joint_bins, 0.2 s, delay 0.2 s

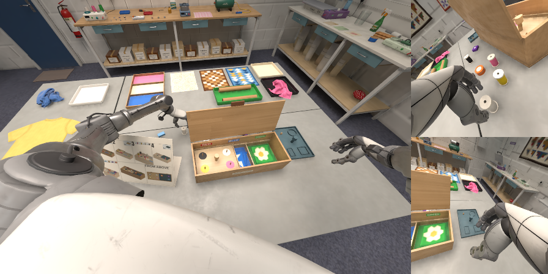R joints 93 93 -135 126 8 -27 123, 546 -371 316, 4 25 -97, 98 -17 0, 49, tips 13 18 134, 25 83 135, 7 84 135, -11 84 131. L joints 32 50 -40 73 92 -54 -57, 638 378 80, 0 0 -100, -47 88 0, 51, tips 13 -17 134, 25 -84 135, 6 -84 135, -11 -85 131. Torso joints 913. Base. Head 20 54. Camera 124 25 802, 54 20 -82, 34 -94 0

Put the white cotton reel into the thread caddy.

128 128 128 128 128 128 128 120 128 128 128 128 128 128 128 128 128 128 128 128 128 124 128 121 129 129 122 127 128 128 128 128 128 128 128 128 128 128 128 128 128 128 128 128 128 128
